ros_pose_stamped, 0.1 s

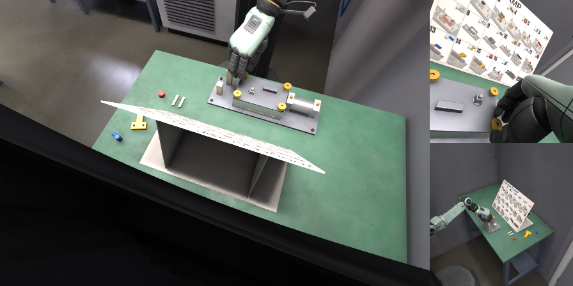R 504 67 905, 1 -1 -100, 88 -48 2, 24, tips 19 35 149, 31 78 150, 8 77 150, -14 48 79. Base. Camera 978 136 1405, -37 -14 -92, -33 94 -1
pose: {position: {x: 0.5043, y: 0.0665, z: 0.9050}, orientation: {x: 0.859, y: 0.512, z: 0.002, w: 0.010}}
gripper: {position: 0.0238}
thumb: {thumb_x: 0.0192, thumb_y: 0.0347, thumb_z: 0.1485}
index: {index_x: 0.0306, index_y: 0.0779, index_z: 0.1499}
middle: {middle_x: 0.0078, middle_y: 0.0773, middle_z: 0.1500}
ring: {ring_x: -0.0136, ring_y: 0.0483, ring_z: 0.0794}
base: {forward: 0.0000, left: 0.0000, turn_left: 0.000}

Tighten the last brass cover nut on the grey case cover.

pose: {position: {x: 0.5044, y: 0.0660, z: 0.9044}, orientation: {x: 0.817, y: 0.577, z: 0.008, w: 0.010}}
thumb: {thumb_x: 0.0189, thumb_y: 0.0341, thumb_z: 0.1485}
index: {index_x: 0.0311, index_y: 0.0777, index_z: 0.1500}
middle: {middle_x: 0.0078, middle_y: 0.0774, middle_z: 0.1499}
ring: {ring_x: -0.0136, ring_y: 0.0487, ring_z: 0.0791}
